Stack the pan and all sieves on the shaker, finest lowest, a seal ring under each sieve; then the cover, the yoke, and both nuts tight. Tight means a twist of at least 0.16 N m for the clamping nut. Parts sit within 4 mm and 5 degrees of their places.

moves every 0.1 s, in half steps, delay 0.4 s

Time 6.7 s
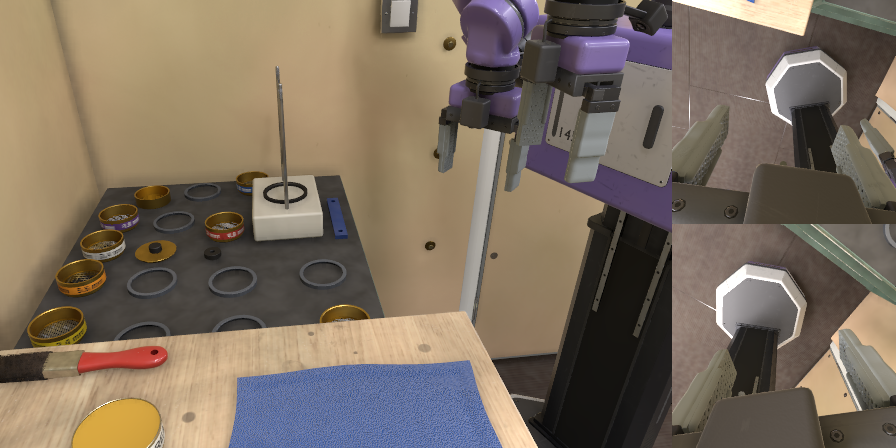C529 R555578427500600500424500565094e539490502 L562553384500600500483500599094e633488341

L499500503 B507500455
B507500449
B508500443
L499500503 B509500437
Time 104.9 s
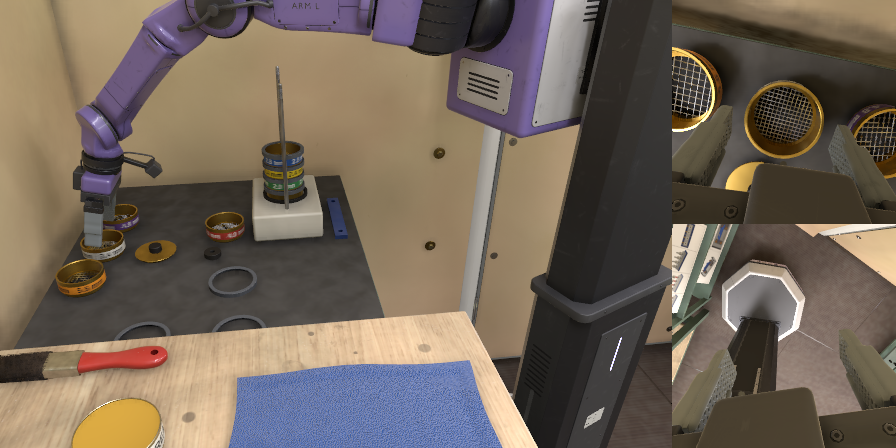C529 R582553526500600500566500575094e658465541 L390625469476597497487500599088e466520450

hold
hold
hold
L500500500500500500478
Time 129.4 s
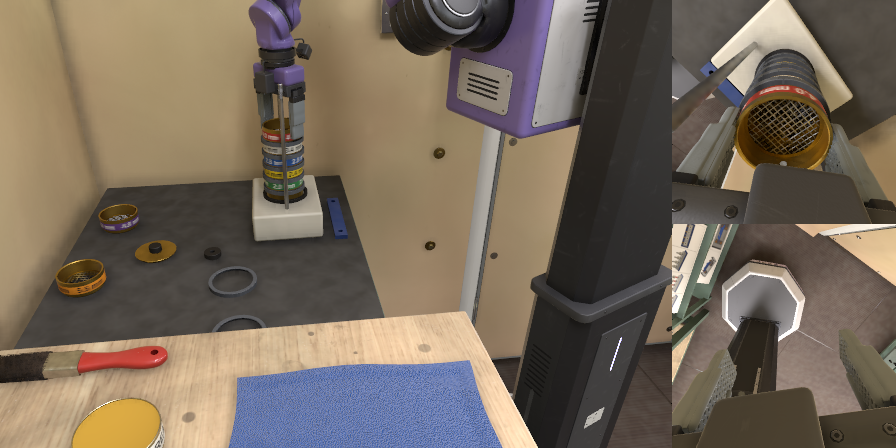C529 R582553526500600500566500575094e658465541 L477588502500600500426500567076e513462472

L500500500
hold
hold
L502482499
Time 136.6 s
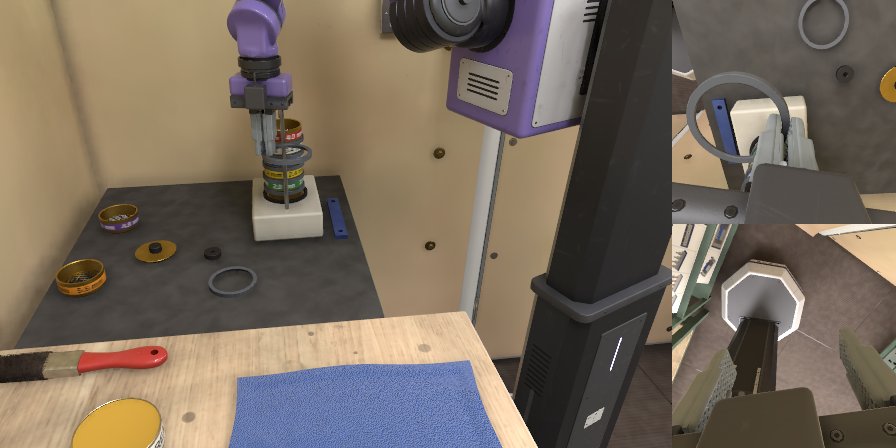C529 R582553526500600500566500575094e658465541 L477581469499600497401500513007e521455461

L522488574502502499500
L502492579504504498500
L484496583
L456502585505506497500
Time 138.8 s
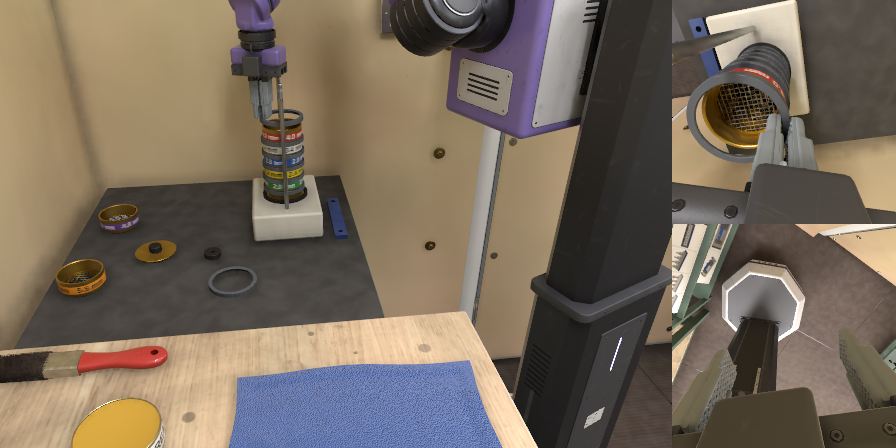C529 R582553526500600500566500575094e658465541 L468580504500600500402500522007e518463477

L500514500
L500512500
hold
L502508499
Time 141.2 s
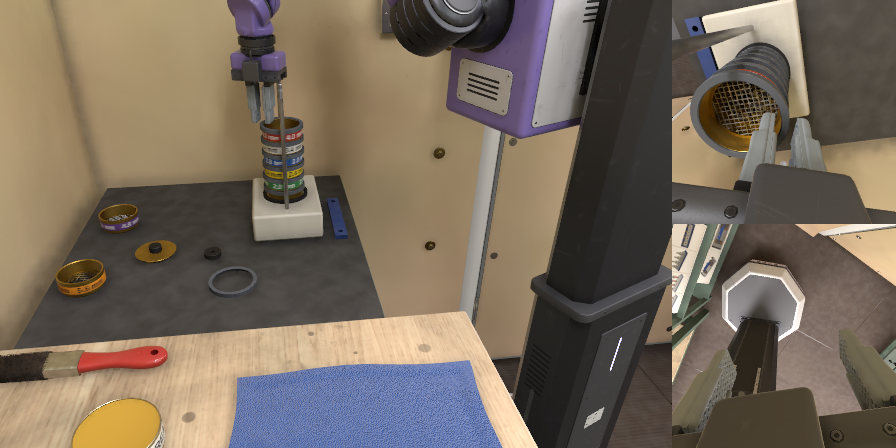C529 R582553526500600500566500575094e658465541 L467581504500600500403500524017e516464477

L388534487487562506540
L375552484486570509540
L371566484485576511540
L370574482487576515530
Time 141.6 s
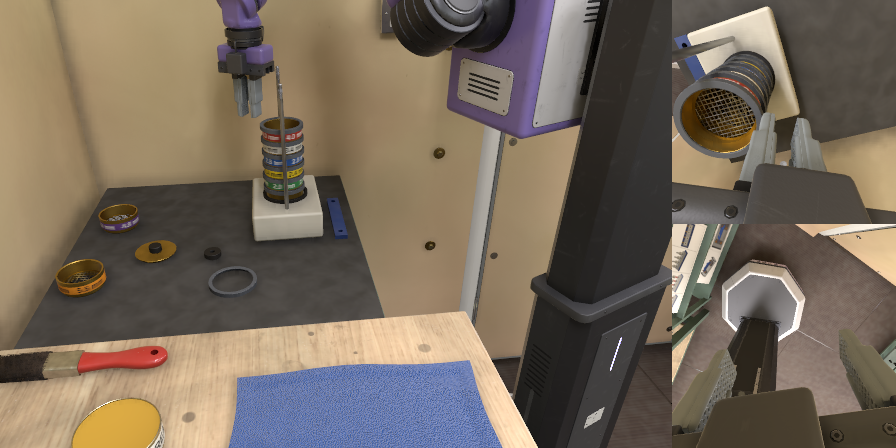C529 R583553526500600500566500575094e658465541 L458579504498600497408500540017e511466477

L371578484488578517500
L371580486491578518500
L372582487492578517500
L374586487493578519500
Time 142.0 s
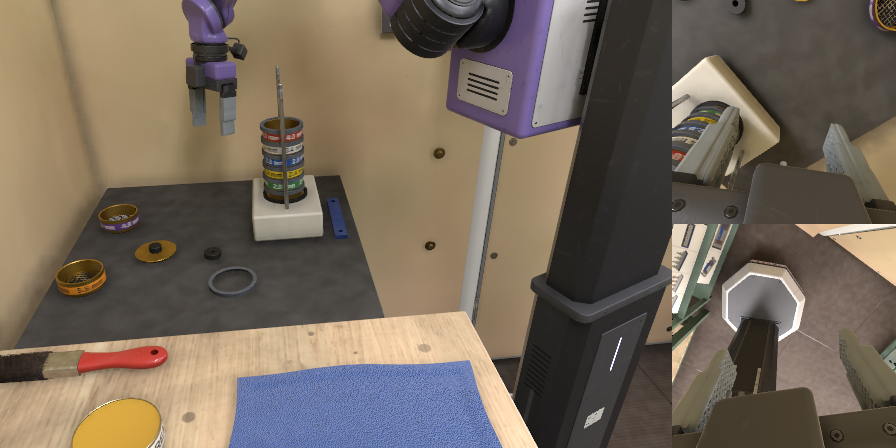C529 R582553526500600500566500575094e658465541 L438589501491599491430500572087e498476479

L375586488496578520500
L378588489499576521500
L381584492500574520500
L392578491502568519500
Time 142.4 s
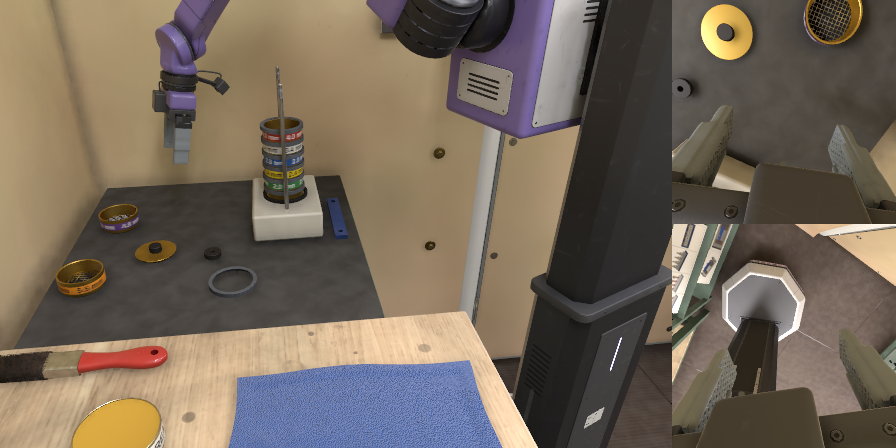C529 R582553526500600500566500575094e658465541 L418601499480598492466500594087e485490477

L404570493504562518500
L423558492504548514500
L445546495503534512500
L468528498503520507500
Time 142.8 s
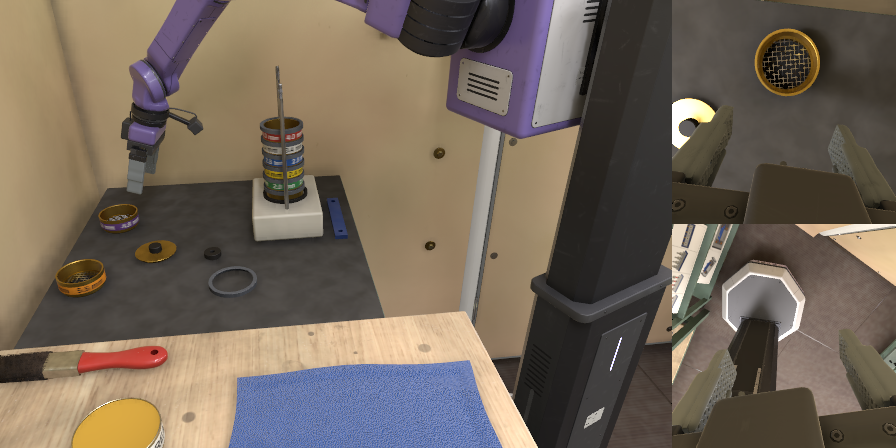C529 R582553526500600500566500575094e658465541 L399615498469595502507500600087e474508470

hold
hold
hold
L500500500
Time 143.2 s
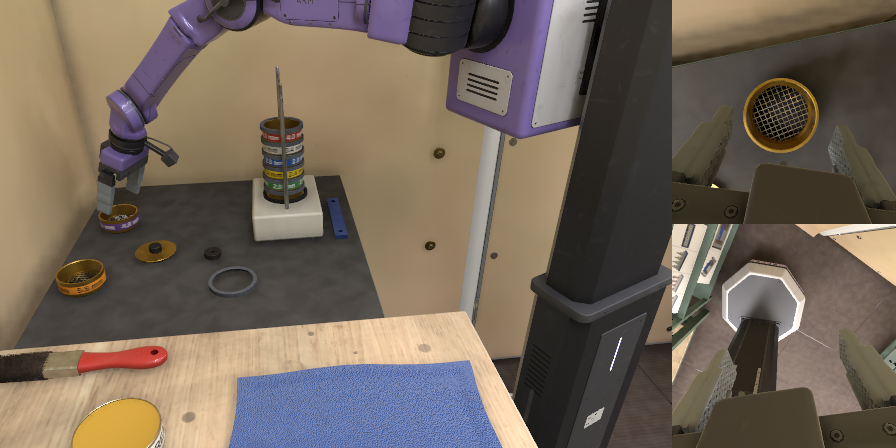C529 R582553526500600500566500575094e658465541 L389623497465593510529500596087e469521464

hold
L500510500
L500526500
L500542500498500501500
L498548501
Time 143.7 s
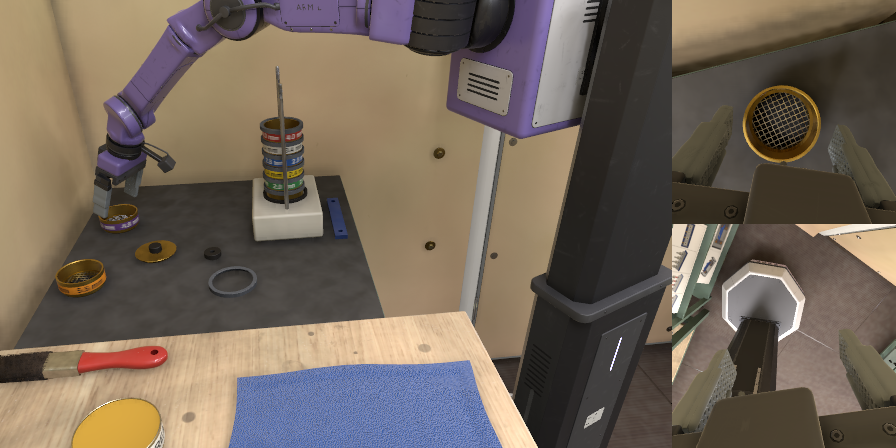C529 R582553526500600500566500575094e658465541 L388624497464593512530499595087e469522463

L499542503
hold
hold
hold
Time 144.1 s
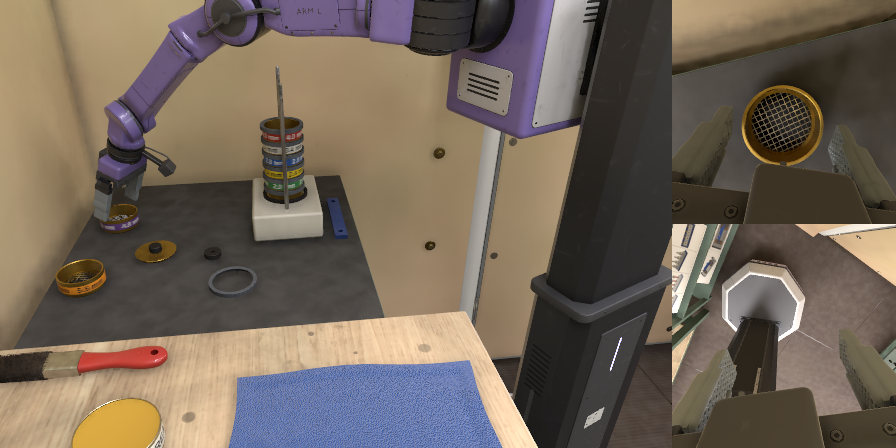C529 R582553526500600500566500575094e658465541 L388628496464593511530500595087e469528464

L500500500
L500500500500500500478
hold
hold
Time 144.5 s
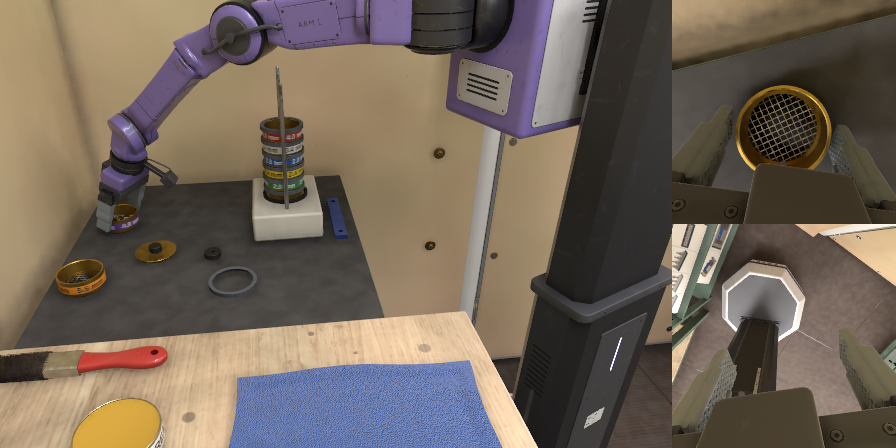C529 R582553526500600500566500575094e658465541 L388632497464593511530500595087e470532464

hold
hold
hold
hold
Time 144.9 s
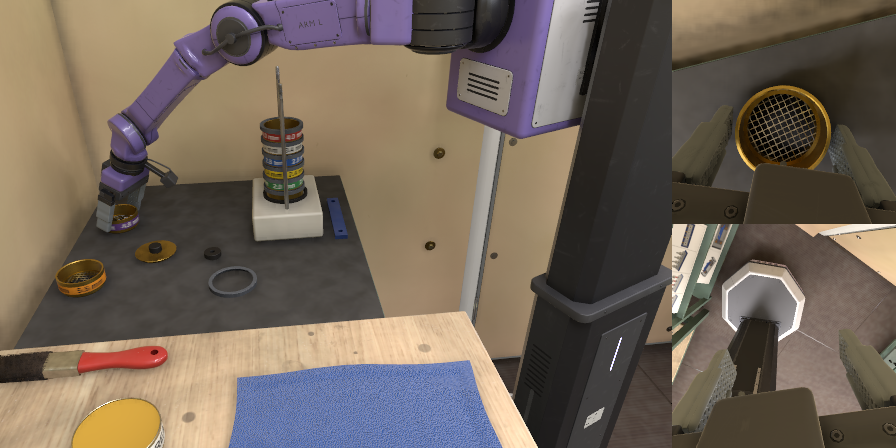C529 R582553526500600500566500575094e658465541 L388632497464593511530500595087e470532464

hold
hold
hold
L509480500502498499500
L521460501
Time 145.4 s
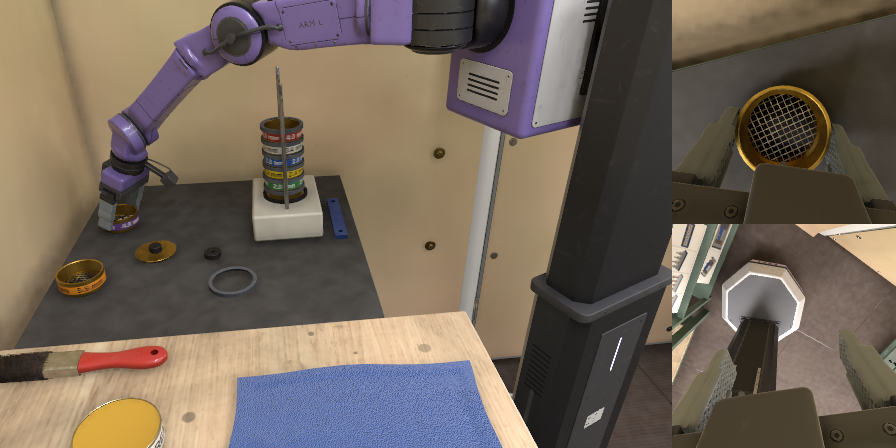C529 R582553526500600500566500575094e658465541 L388632497464593511530500595077e470532464

L539436504502494499500
L561422502499492498500
L580410502499490498500
L594402502498488496500
L600398501498488496500
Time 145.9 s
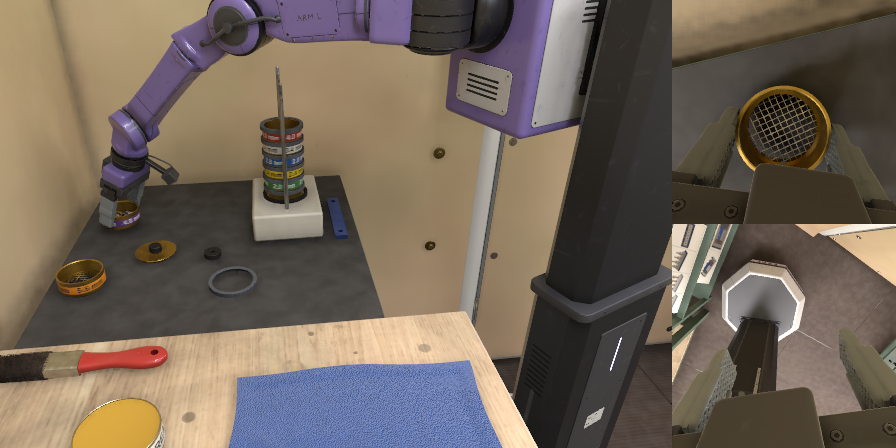C529 R582553526500600500566500575094e658465541 L390628497464593512529499596077e469524464

L604398500498486496500
L608400500498486496500
L611400501498486496500
L611402501496486497500
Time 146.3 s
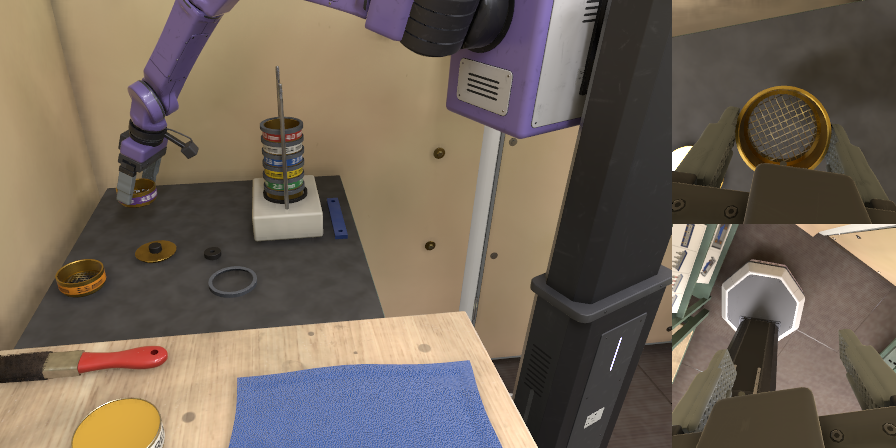C529 R582553526500600500566500575094e658465541 L404614498465593510524499597077e474501468

L614404502498486496500
L614408503498486496500
L617410504498486496500
L620414505498486496500e615422496
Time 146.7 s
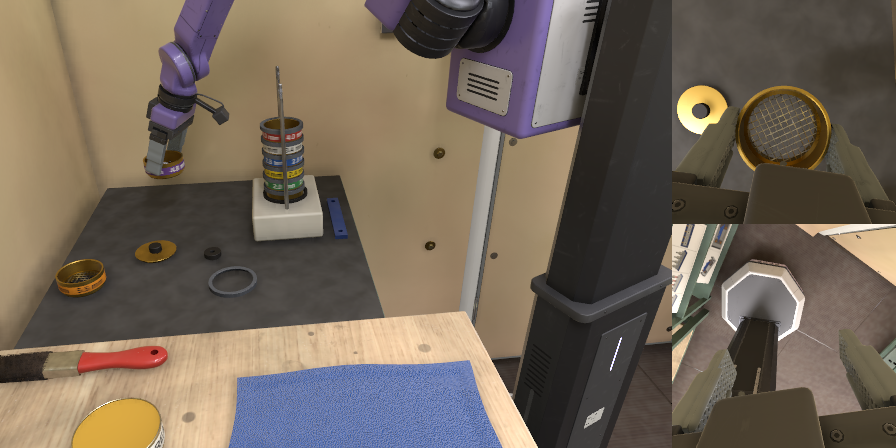C529 R582553526500600500566500575094e658465541 L421598498465594507517499599077e487481472

L624420505498484496500e622430491
L630430509499484498500e626442491
L633442510500484500500
L627460511498486501500
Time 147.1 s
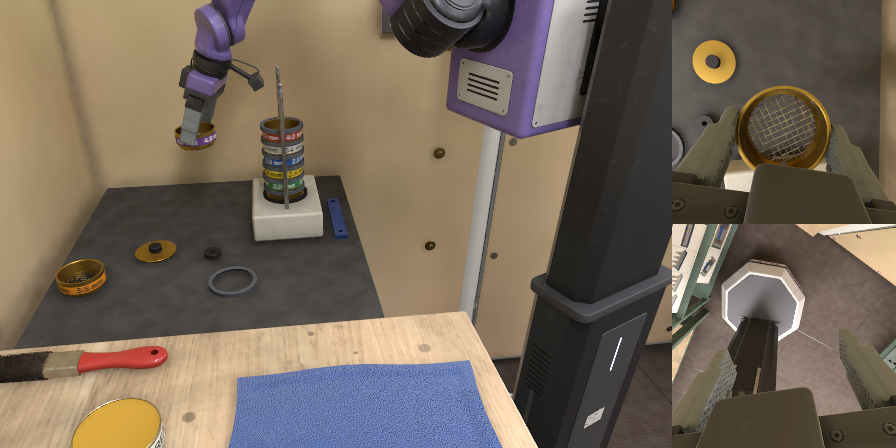C529 R582553526500600500566500575094e658465541 L439584499466594504510499600077e505467473

L618480511499488503500
L603498511497490504500
L585512511498492505500
L562520508
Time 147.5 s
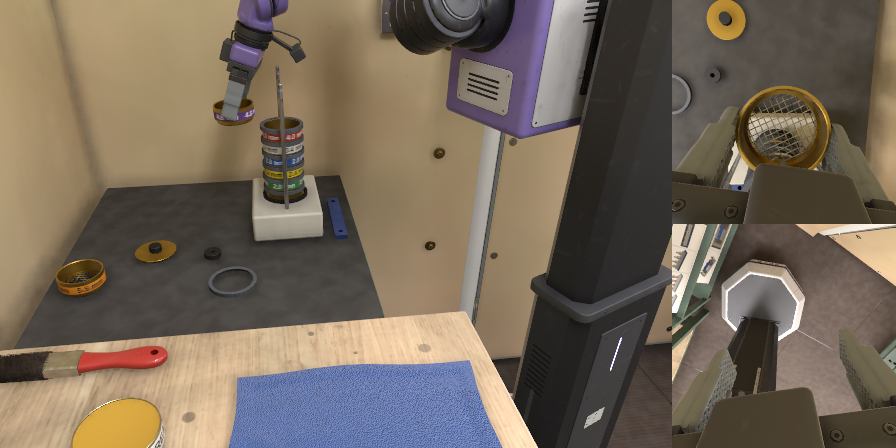C529 R582553526500600500566500575094e658465541 L459573500466594502501499600077e525458472

L542524504499498503500
L523518502
hold
hold
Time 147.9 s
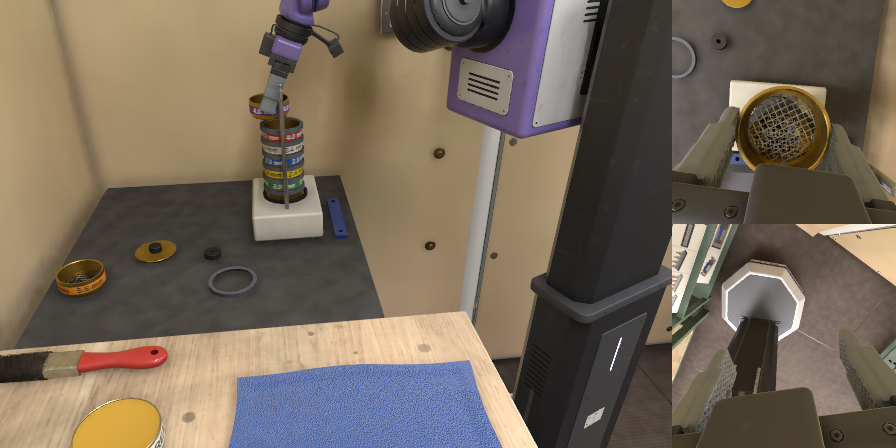C529 R582553526500600500566500575094e658465541 L474574502463593499496500600077e540459474

hold
hold
L500502500
L500506500
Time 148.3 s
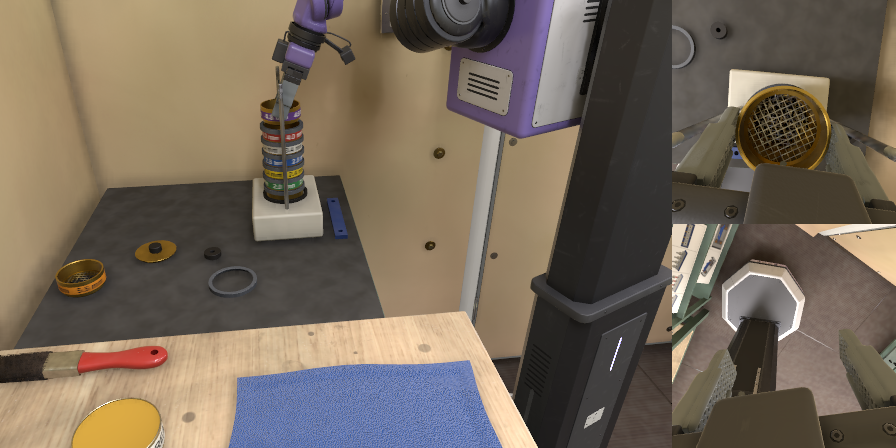C529 R582553526500600500566500575094e658465541 L476576502463593499496500600077e542460476

L500510500
L500512500
L500514500e490504507
L500514500e487504506
L500512500e486502504
L500508500e490502502
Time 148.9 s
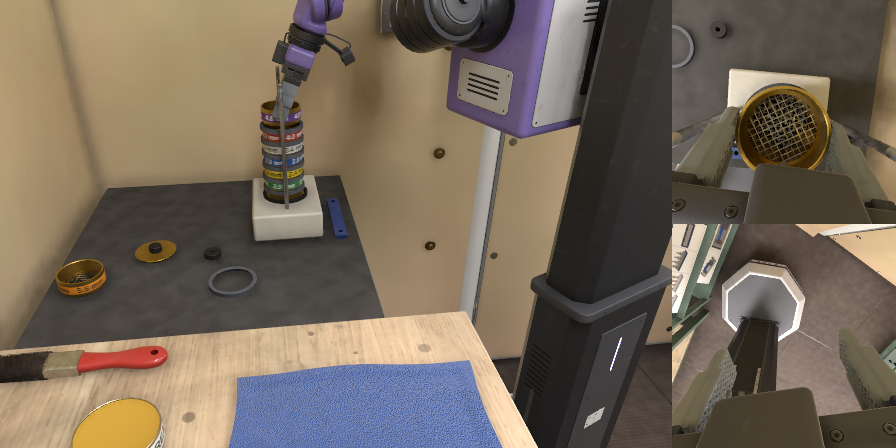C529 R582553526500600500566500575094e658465541 L476577502463593499496500600077e542460477

L500506500501500502500e494500501
Le496500500
L500502500500500500510
L500500500500500500509
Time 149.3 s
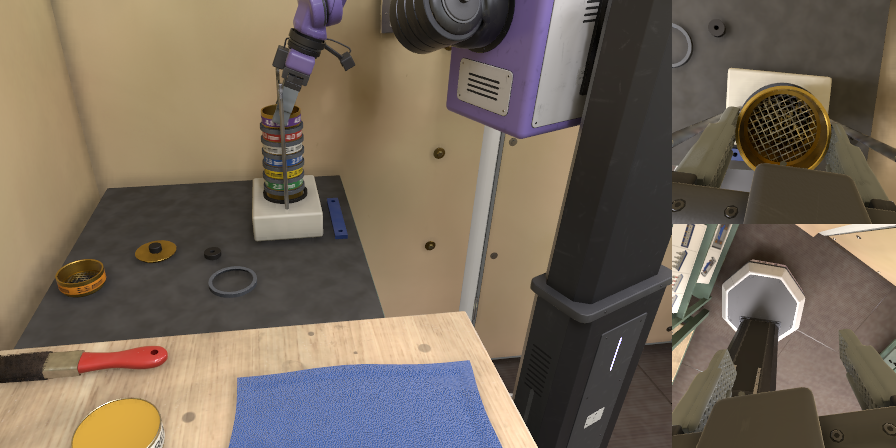C529 R582553526500600500566500575094e658465541 L476579502463593499496500600077e540461478

hold
L500500500
hold
hold
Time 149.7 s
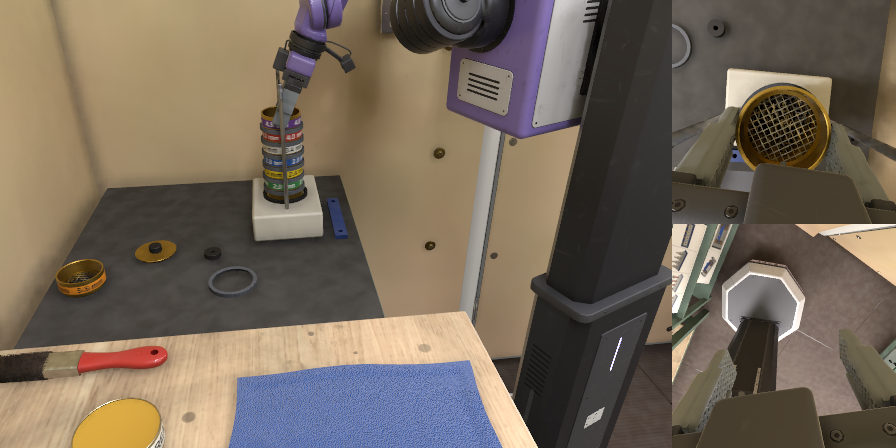C529 R583553526500600500566500575094e658465541 L476580502462593499496500600087e539461478

L497494499
L493490499500498500500
L487486500501498497500
L481488498501496497500
L472490498500496496500
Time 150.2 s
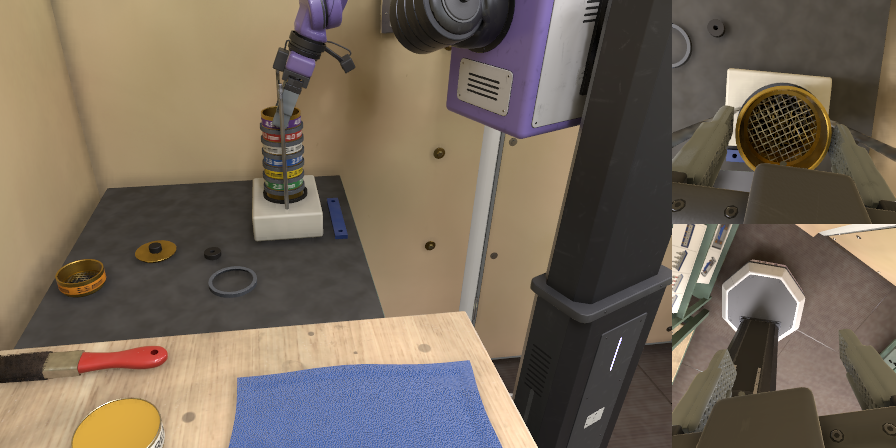C529 R582553526500600500566500575094e658465541 L476580502462593499496500600086e539461478

L465492497500494496500
L461494496499494494500
L457496494499492494500
L457502489501490493500
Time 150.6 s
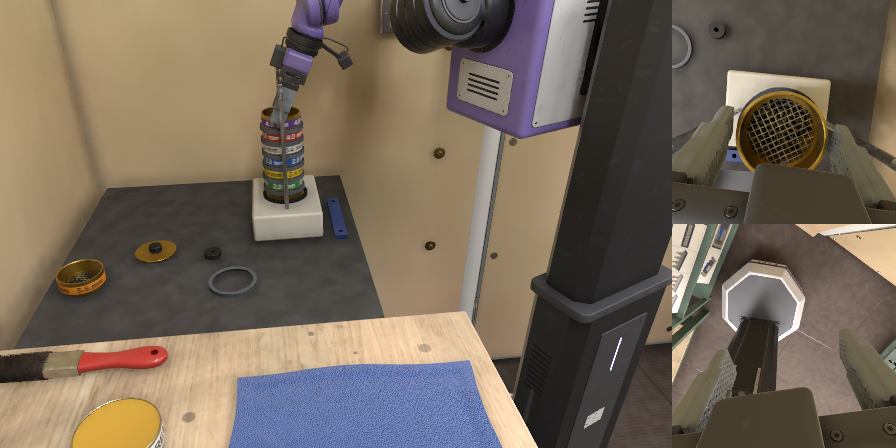C529 R582553526500600500566500575094e658465541 L474578502463593498495500600086e537460476

L457504485502488490500
L457512479501486488500
L455520470502480486460
L449536453503470483460
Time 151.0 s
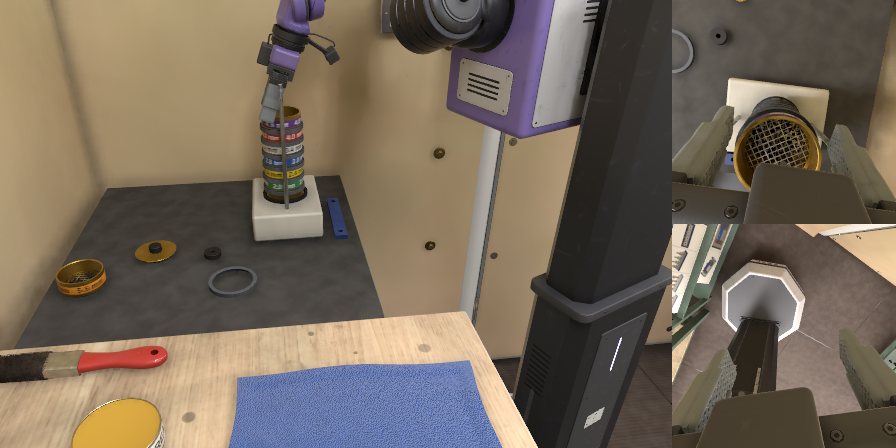C529 R582553526500600500566500575094e658465541 L468577502467594497491500600086e530460475

L447552434506460480460
L451570415508452479476
L456582402509448478500
L465590393510446480500
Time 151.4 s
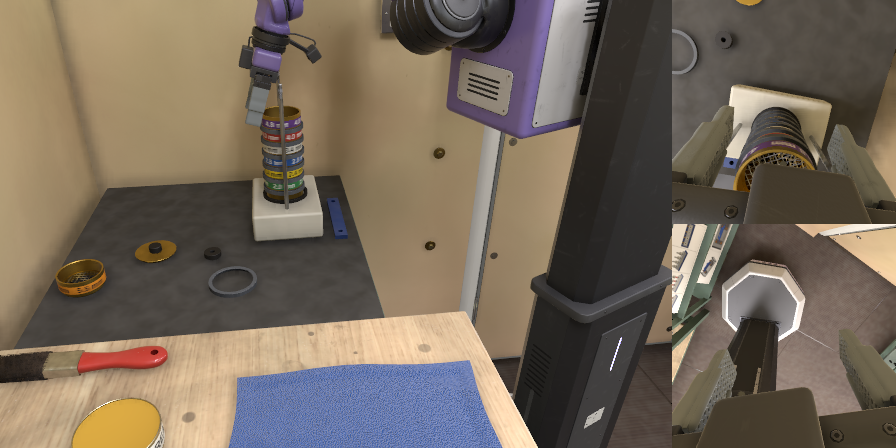C529 R582553526500600500566500575094e658465541 L461579498473596495483500598063e519461473

L472594389509446482500
L481596390508448485500
L487598389507450488500
L492598391507452492500
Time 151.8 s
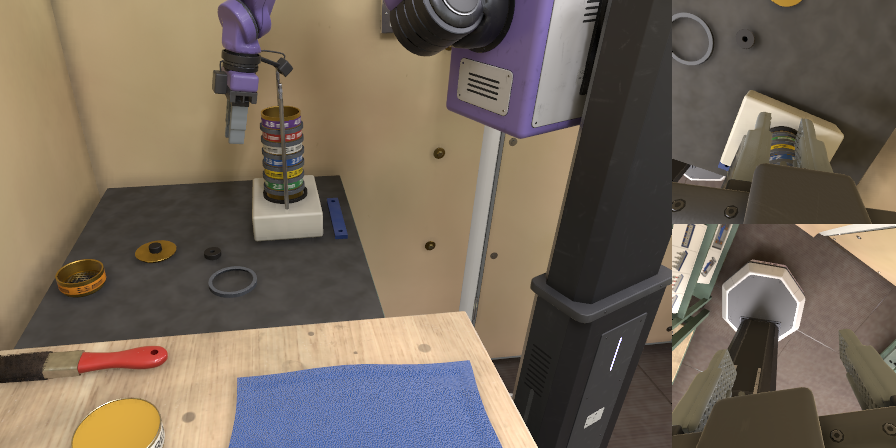C529 R582553526500600500566500575094e658465541 L454590485487599494458500591024e501467468

L496596393508454494500
L500590402505460496500
L501582413505466497500
L502568435502474499500
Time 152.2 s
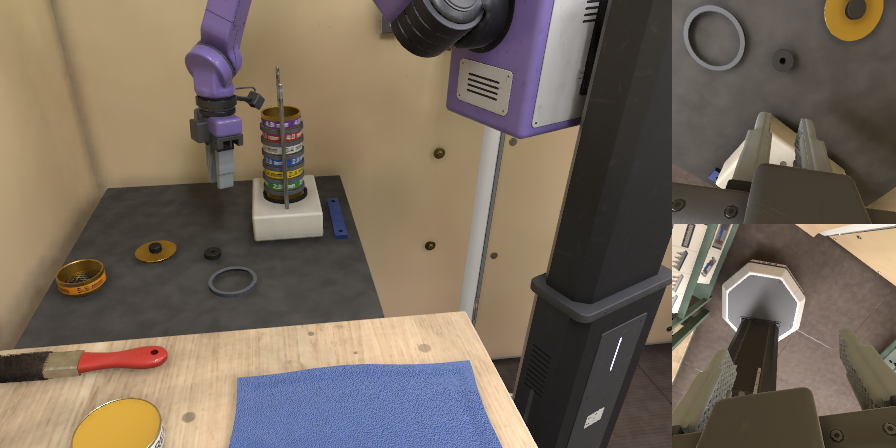C529 R582553526500600500566500575094e658465541 L450605468497600497434500575024e485476459

L503554454502482499500
L501534475500490500500
hold
hold
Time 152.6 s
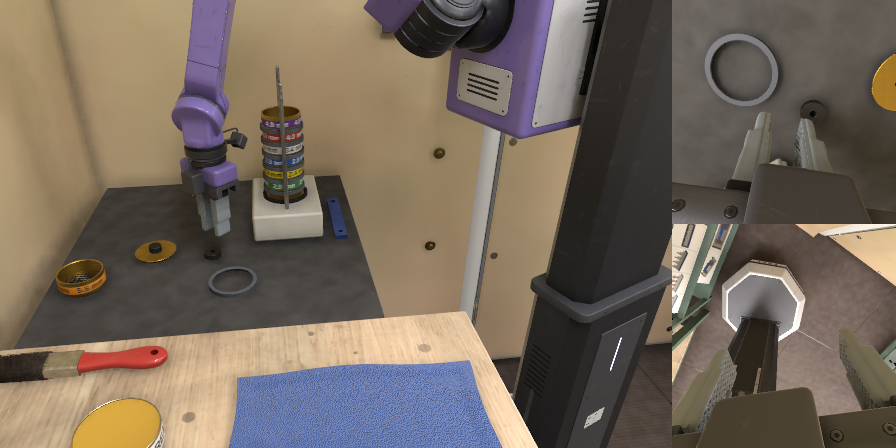C529 R582553526500600500566500575094e658465541 L450620453500600500419500559024e475486449

hold
hold
L497514504
L495528504501498502500
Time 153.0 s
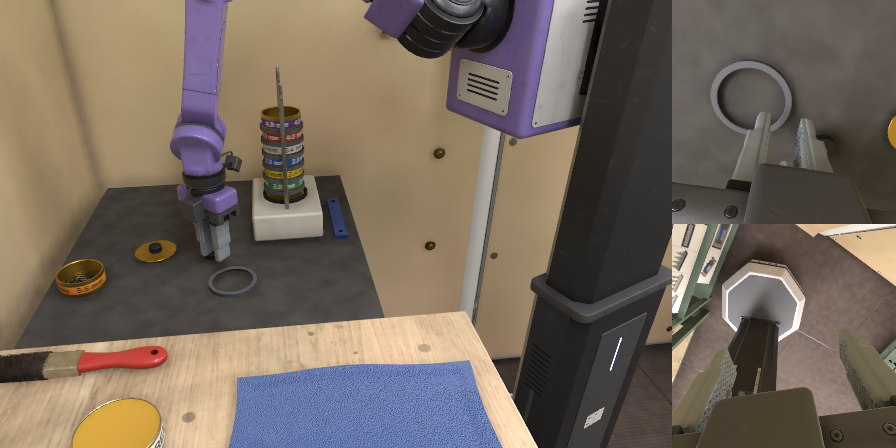C529 R582553526500600500566500575094e658465541 L450625448500600500416500554024e473490447

L495542503
L496548500
L498546501500500500500
L500540500
L500526500
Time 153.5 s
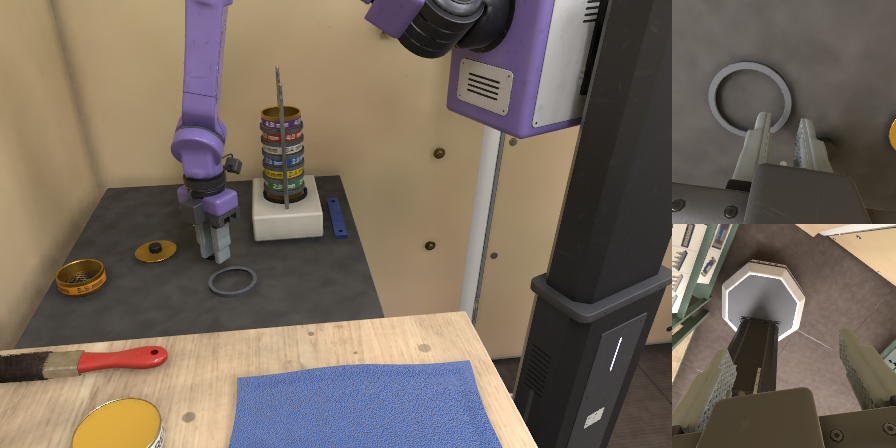C529 R582553526500600500566500575094e658465541 L450628449500600500415500553024e471493447

hold
L500504500
hold
L500500500500500500482
